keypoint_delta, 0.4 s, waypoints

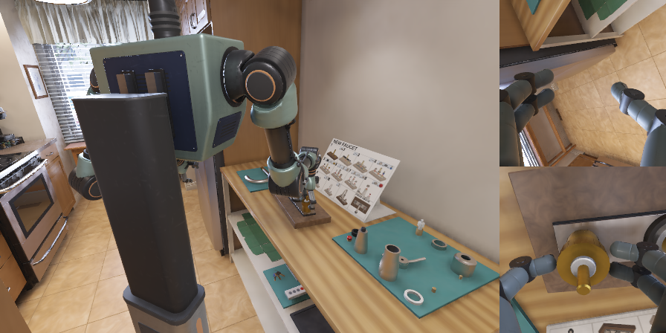R 231 567 940, 0 100 1, -17 -1 99, 50, tips 0 -34 131, 12 33 133, -12 33 133. L -314 468 1125, 17 72 68, -22 70 -68, 60, tips 0 39 145, 12 -38 147, -12 -38 146. Base. Camera 1498, -2 37 93, 100 5 0

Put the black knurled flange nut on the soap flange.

R504435497505500495493501502t500500499i500499499m500500499 L500500500t500500500i500500500m500500500 B500500500
